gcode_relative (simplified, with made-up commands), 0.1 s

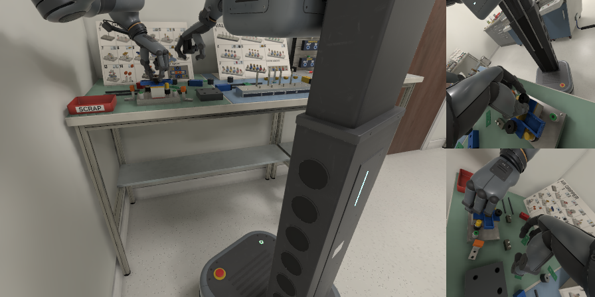R 511 -30 987, 1 1 -100, 89 46 1, 21, tips 17 21 108, 26 72 109, 6 44 75, -13 40 67. L 497 124 945, -1 -1 -100, 83 55 -1, 10, tips 17 -28 124, 25 -65 125, 6 -44 74, -13 -40 66. Base. Camera -278 454 1104, 68 -55 -48, -63 -78 1

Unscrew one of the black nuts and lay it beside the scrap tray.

T1 G91 G1 X0.0 Y0.0 Z0.0 A0.0 B0.0 C0.0 S20.4
T2 G91 G1 X0.5 Y0.6 Z0.6 A0.3 B0.1 C11.1 S0.0
T2 M100 (thumb) -0.3 2.9 0.5
T2 M100 (index) -0.1 -3.1 1.5
T2 M100 (middle) 0.0 -0.1 -1.1
T2 M100 (ring) 0.0 0.1 -1.4
